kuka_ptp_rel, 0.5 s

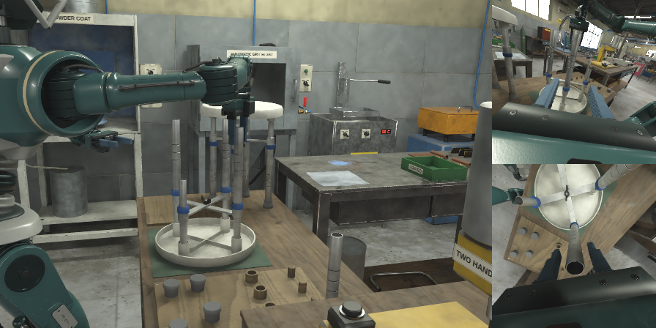R joints 98 51 -91 84 -86 95 -64, 521 -313 359, 0 0 -100, 99 12 0, 51. L joints 69 59 -102 91 12 54 -128, 458 143 292, 12 -99 0, -99 -12 0, 56. Torso joints 444. Base. Camera -476 -1082 607, 78 58 -25, 60 -80 2

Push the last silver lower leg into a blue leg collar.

R: PTP_REL {A1 7.09, A2 -0.60, A3 1.11, A4 -3.11, A5 3.27, A6 7.39, A7 -1.81}
